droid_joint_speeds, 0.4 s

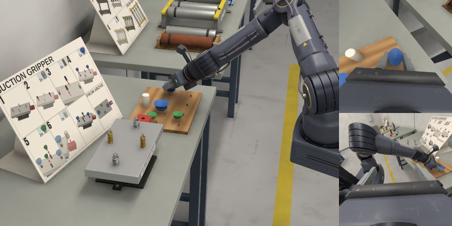R joints 18 17 4 102 48 89 69, 394 -136 320, -13 95 -27, 98 8 -20, 110. L joints -49 82 -65 95 138 35 79, 657 83 50, 75 -15 -64, -20 -98 0, 39. Torso joints 523. Camera -351 1575 951, 49 -72 -49, -82 -57 1

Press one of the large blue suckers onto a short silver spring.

[0.00, 0.00, 0.00, 0.00, 0.00, 0.00, 0.00, 0.00, -0.04, -0.16, -0.06, 0.09, -0.16, -0.01, 0.07, 0.71, 0.000]
